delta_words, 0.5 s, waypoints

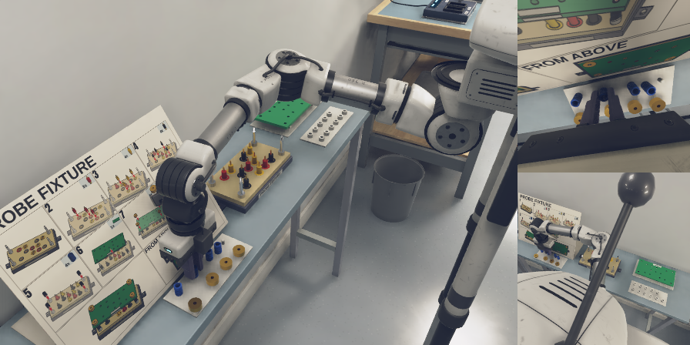R -136 686 576, 0 100 0, 51 0 86, 15. Base. Camera 710, -1 61 79, 100 1 0

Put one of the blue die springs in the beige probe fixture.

R up 17 near 1 tipaway 0 close 15 B500500500
